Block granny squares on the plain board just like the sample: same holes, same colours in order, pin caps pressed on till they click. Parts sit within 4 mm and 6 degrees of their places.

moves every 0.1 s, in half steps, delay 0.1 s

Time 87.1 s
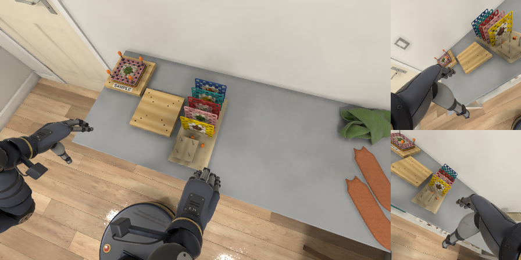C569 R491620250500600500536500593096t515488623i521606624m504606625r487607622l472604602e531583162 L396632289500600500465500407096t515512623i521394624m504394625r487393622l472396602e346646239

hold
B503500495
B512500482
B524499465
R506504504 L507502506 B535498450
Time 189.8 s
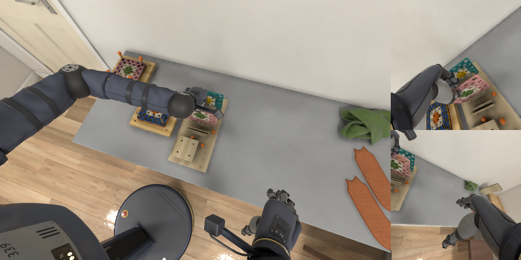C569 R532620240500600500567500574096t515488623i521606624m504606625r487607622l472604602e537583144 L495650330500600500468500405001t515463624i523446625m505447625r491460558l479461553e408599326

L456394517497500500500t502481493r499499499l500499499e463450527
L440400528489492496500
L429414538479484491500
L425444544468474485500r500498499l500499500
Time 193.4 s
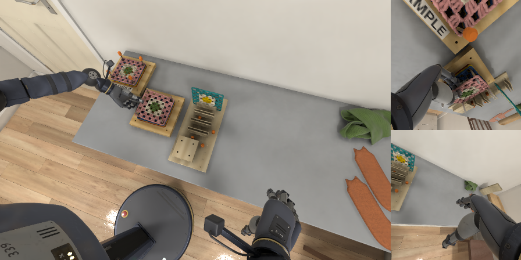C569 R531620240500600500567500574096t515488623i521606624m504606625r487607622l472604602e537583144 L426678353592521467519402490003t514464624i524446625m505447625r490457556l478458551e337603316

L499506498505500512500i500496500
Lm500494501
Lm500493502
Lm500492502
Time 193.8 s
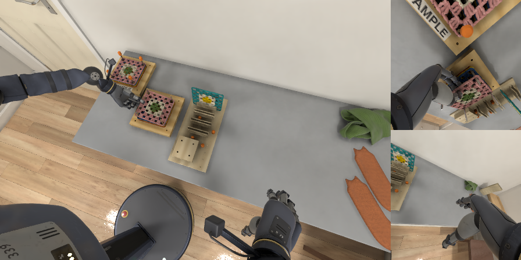C569 R531620240500600500567500574096t515488623i521606624m504606625r487607622l472604602e537583144 L427679353589532469529405486008t514468624i524442625m505448623r490457556l478458551e337601317

Lm499491503
L497504500t500501499i500497500m500486503r500501502l500501501
L486506502t501502500m500485503r500503503l500500503
L476506505t501500500m501487502r500502506l500501503
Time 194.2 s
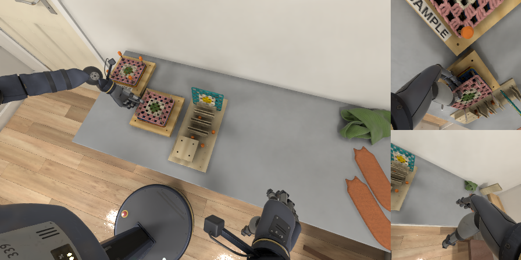C569 R531620240500600500567500574096t515488623i521606624m504606625r487607622l472604602e537583144 L426679353589533469530406486010t514468624i523441625m505443624r490457556l478458551e337601317

L474506507r500501504l501502506
L481504506t500499500m502496501
L490502504m501503500r500500502l500500503
Lm501505500r500500502l500500502
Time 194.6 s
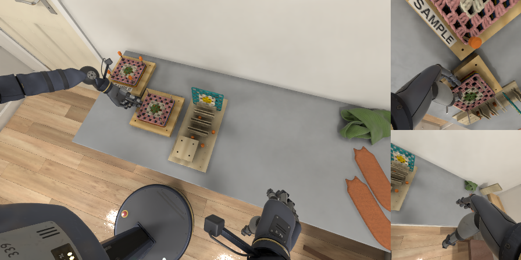C569 R531620240500600500567500574096t515488623i521606624m504606625r487607622l472604602e537583144 L421680354589532468529405486018t515468624i524438625m506432626r490459562l479461557e336600317

Lm500505499r500500502
Lm500504499r500500502
L500490500501502502500r500500502l501500501
L503466500508510503500r500500502
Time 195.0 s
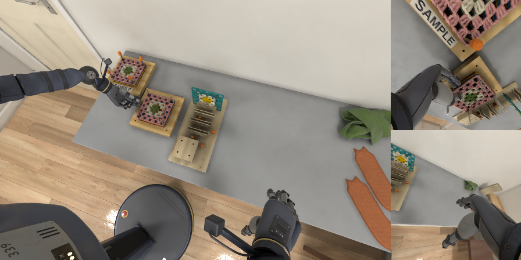C569 R531620240500600500567500574096t515488623i521606624m504606625r487607622l472604602e537583144 L421680354589532468529405486015t515468624i524438625m507437625r490459564l478461559e336600317

L508440501518520508500
L521426497529532512500
L539428493536540514500
L559448483540544516500
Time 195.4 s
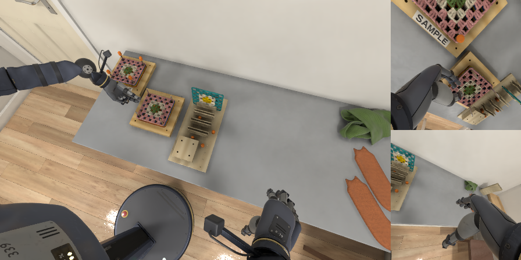C569 R531620240500600500567500574096t515488623i521606624m504606625r487607622l472604602e537583144 L424668354580544459531411466014t515468624i524438625m507438625r490459566l479461559e334593319

L574470473541546517500
L582484469540546518500
L584488469539546517500
L590492467540546516500
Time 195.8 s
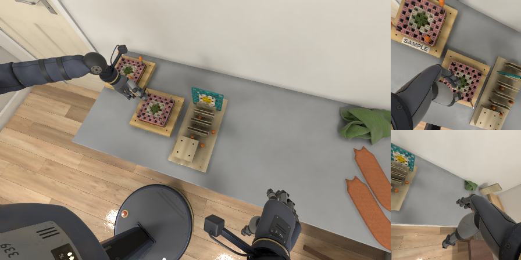C569 R531620240500600500567500574096t515488623i521606624m504606625r487607622l472604602e537583144 L438662348558566452524430432014t515468624i524438625m507438625r490459566l479461559e345598323

L598492463541546517500e586528526
L607492455541546517500
L614490451540544516500
L616490450536542514500
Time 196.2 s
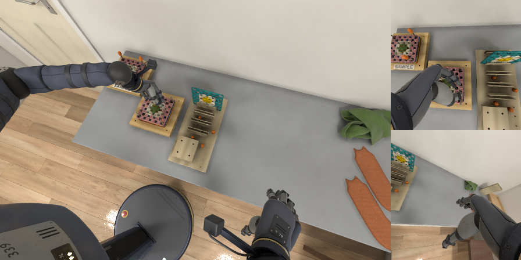C569 R531620240500600500567500574096t515488623i521606624m504606625r487607622l472604602e537583144 L456661341536583458506453412014t515468624i524438625m507438625r490459566l479461559e360602327

L610490452533538514500
L596494459530534513500e608504499
L583498465528530510500e594498495
L570498471522524507500
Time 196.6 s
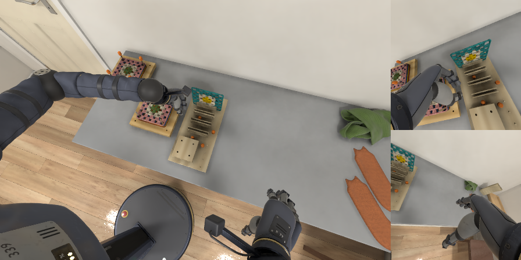C569 R532620240500600500567500574096t515488623i521606624m504606625r487607622l472604602e537583144 L478660331516595473482476405014t515468624i524438625m507438625r490459566l479461559e385606328

L556498476517518507500
L538498483511512504500
L523500490507508502500
L509500495
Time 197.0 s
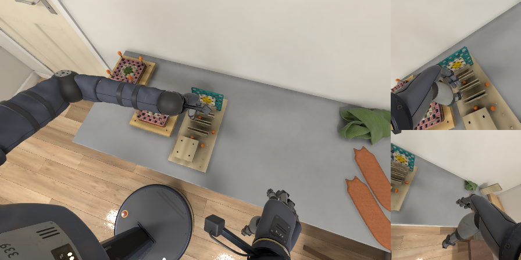C569 R532620240500600500567500574096t515488623i521606624m504606625r487607622l472604602e537583144 L490660326508598484469487406014t515468624i524438625m507438625r490459566l479461559e399606326

L502500499
L500500500
hold
Li500499500
Lt500507502i500491502m499505496
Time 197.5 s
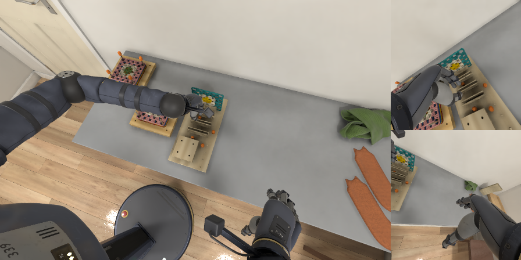C569 R531620240500600500567500574096t515488623i521606624m504606625r487607622l472604602e537583144 L492660326507599485468488406014t515468624i524438625m507438625r490459566l479461559e400606325

Lt500521503i498476503m498516482
Lt500535501i497464501m499519464
Lt500537497i493466496m501512459
Lt500526496m502503469
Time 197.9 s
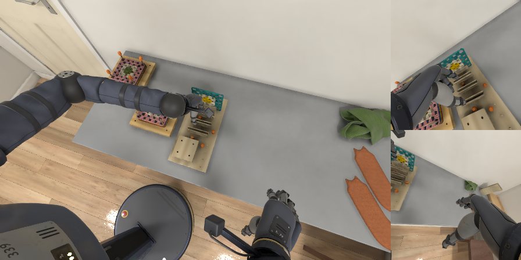C569 R531620240500600500567500574096t515488623i521606624m504606625r487607622l472604602e537583144 L492660325508599485468488406045t515493627i522409628m506457598r490459566l479461559e400606325

Li495491497m500499484
hold
hold
L521520490507506502500t500495501i499507501m500500499
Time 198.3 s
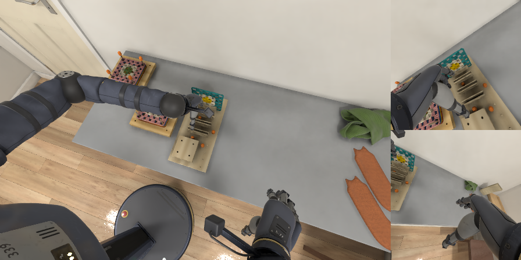C569 R532620240500600500567500574096t515488623i521606624m504606625r487607622l472604602e537583144 L492660325508599485468488406071t515512623i516395624m506457575r490459566l479461559e400606325

L544542483512514505500t500489501i499512501
L561558473517520507500t500486501i500512501
L570562471519520507500t500487500i500512500e574514460
L560560474515516505500t500488500i500512500
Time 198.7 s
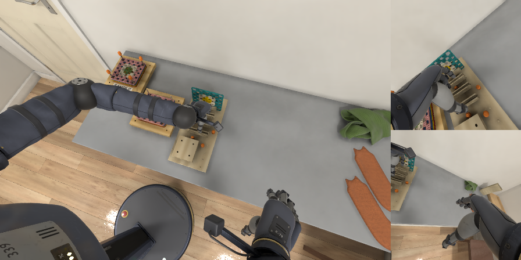C569 R532620240500600500567500574096t515488623i521606624m504606625r487607622l472604602e537583144 L503671321502600495457497410050t515498624i515409625m506457574r490459566l479461559e413610319

L544550480510512502500t500487500i500512500
L526538488504506502500t500487500i500512500
L516524494t500489500i500512500
L507512499t500491500i500505500
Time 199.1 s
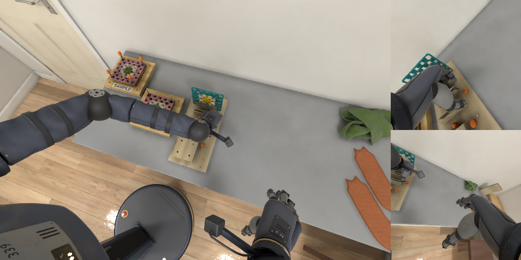C569 R531620240500600500567500574096t515488623i521606624m504606625r487607622l472604602e537583144 L510679318499600500452499412028t515483624i515425626m506457574r490459566l479461559e420612312

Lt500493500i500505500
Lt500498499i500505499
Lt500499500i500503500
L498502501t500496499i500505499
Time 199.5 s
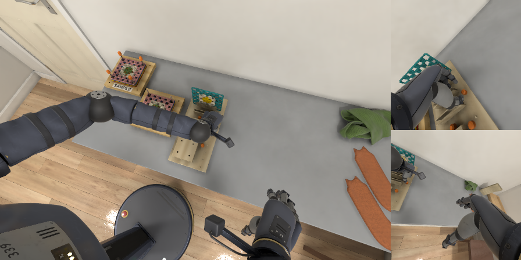C569 R532620240500600500567500574096t515488623i521606624m504606625r487607622l472604602e537583144 L510680318500600500452500412019t515478624i515430625m506457574r490459566l479461559e421613312

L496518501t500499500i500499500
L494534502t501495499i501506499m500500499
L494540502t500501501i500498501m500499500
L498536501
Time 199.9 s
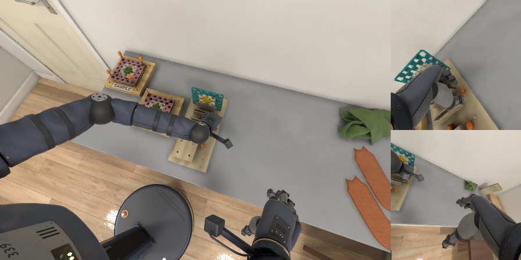C569 R532620240500600500567500574096t515488623i521606624m504606625r487607622l472604602e537583144 L509685319500600500452500412015t515475624i516433625m506457574r490459566l479461559e420614311

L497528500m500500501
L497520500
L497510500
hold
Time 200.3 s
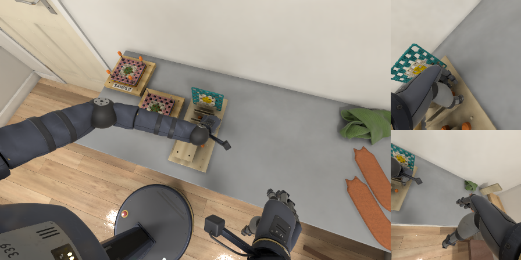C569 R532620240500600500567500574096t515488623i521606624m504606625r487607622l472604602e537583144 L509690319500600500452500412019t515477625i515430626m506457575r490459566l479461559e420617309

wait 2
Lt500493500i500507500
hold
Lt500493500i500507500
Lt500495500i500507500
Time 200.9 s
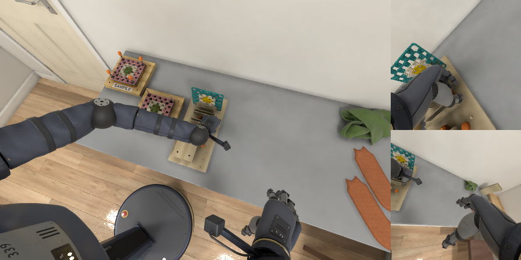C569 R532620240500600500567500574096t515488623i521606624m504606625r487607622l472604602e537583144 L509690319500600500452500412012t515472625i515434626m506457575r490459566l479461559e420617309

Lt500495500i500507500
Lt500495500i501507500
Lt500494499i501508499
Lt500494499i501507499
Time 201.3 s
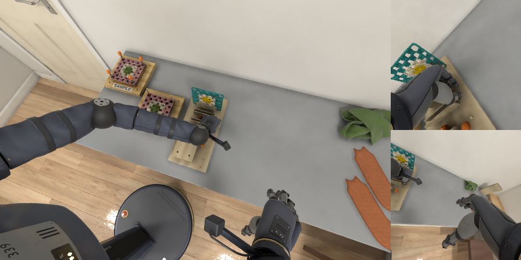C569 R532620240500600500567500574096t515488623i521606624m504606625r487607622l472604602e537583144 L509690319500600500452500412002t515466625i516442626m506457575r490459566l479461559e420617309

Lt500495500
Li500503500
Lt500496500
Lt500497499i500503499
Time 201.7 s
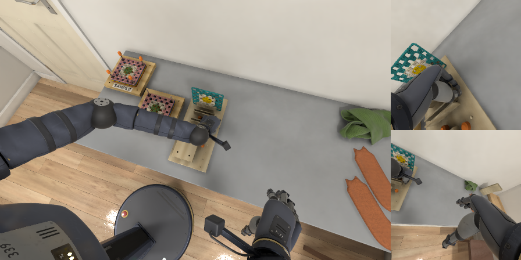C569 R531620240500600500567500574096t515488623i521606624m504606625r487607622l472604602e537583144 L509690319500600500452500412000t515461625i516448626m506457575r490459566l479461559e420617309

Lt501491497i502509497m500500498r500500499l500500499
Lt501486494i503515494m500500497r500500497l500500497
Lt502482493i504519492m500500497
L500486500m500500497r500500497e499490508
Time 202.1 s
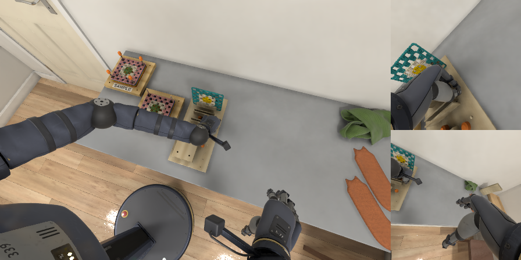C569 R532620240500600500567500574096t515488623i521606624m504606625r487607622l472604602e537583144 L509690319500600500452500412000t515459624i518449626m506457572r490459564l479460558e420617309

L500462500i502518492m500500497r500500497l501499498e497480518
L500442503502508499500t502486495i503514494r500500498l500500498e488474529
L498434501500524500500t501499498i500501498m500500501r500500501l500500501e477468538
L496446501500540500500t501513500i498485500m500500504r500501503l500501503
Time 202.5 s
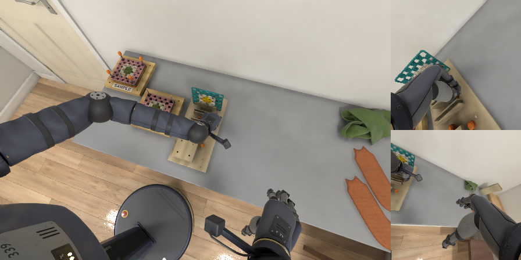C569 R532620240500600500567500574096t515488623i521606624m504606625r487607622l472604602e537583144 L509680319500600500445500416000t515459624i521450625m506457570r490460561l479460555e418612314

L494472502500552500500t500518500i495480500m500500505l500501504
L491494505498558501500t500516501r500500502
L490498504498560501500r500500502
L491496502500560500500i499497500e470470529
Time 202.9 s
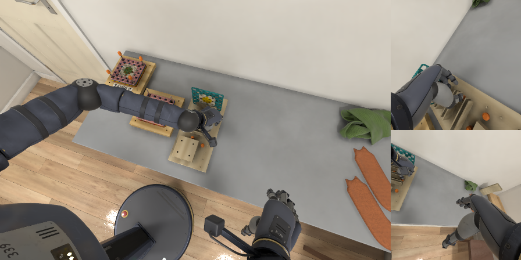C569 R531620240500600500567500574096t515488623i521606624m504606625r487607622l472604602e537583144 L508676320499600500420500440016t515475624i516431625m506457574r490460564l479461559e412608320

L493496504499560498500e478466527
L493498504499560498500e487464522
L494500502500560500500r500499501e495468515
L493500504500558500500
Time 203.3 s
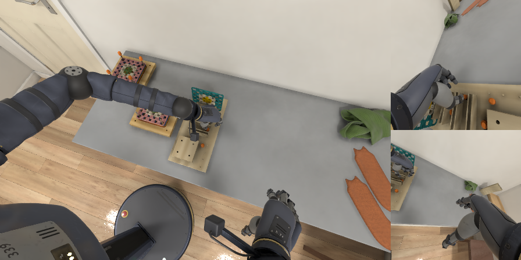C569 R531620240500600500567500574096t515488623i521606624m504606625r487607622l472604602e537583144 L506676320500600501401500487018t515477624i515430625m506457574r490460566l479461559e407600326

L493498504499556498500
L494500505499550498500
L493512504500540500500
L492520499500528500500
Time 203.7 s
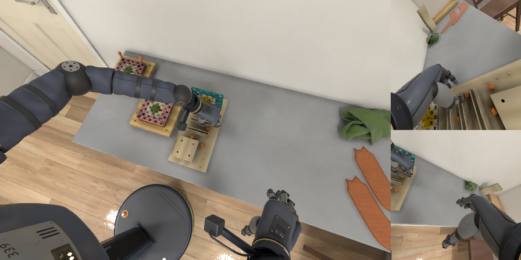C569 R531620240500600500567500574096t515488623i521606624m504606625r487607622l472604602e537583144 L504677321500600500403500522018t515477624i515430625m506457574r490460566l479461559e408599326

L493520501
L496516501500504500500
L498508501
hold
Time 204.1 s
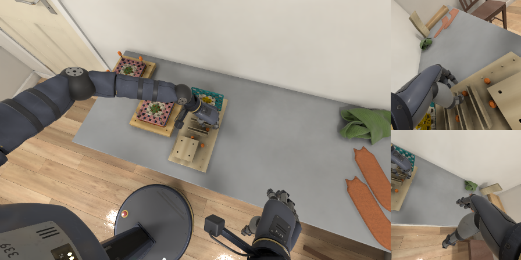C569 R531620240500600500567500574096t515488623i521606624m504606625r487607622l472604602e537583144 L504680321500600500404500528018t515477624i515430625m506457574r490460566l479461559e408602325

hold
L497518505500492500500
L495534510500484500500
L495540507500486500500
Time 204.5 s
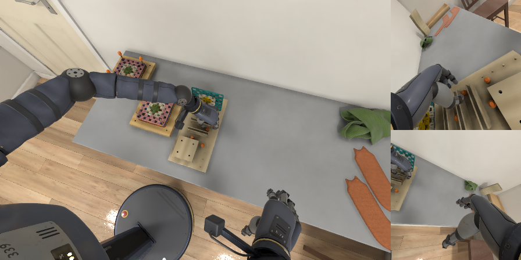C569 R532620240500600500567500574096t515488623i521606624m504606625r487607622l472604602e537583144 L503682322500600500403500525018t515477624i515430625m506457574r490460566l479461559e408603325

L498536501
L500530497500498500500
L500522497
L500510500
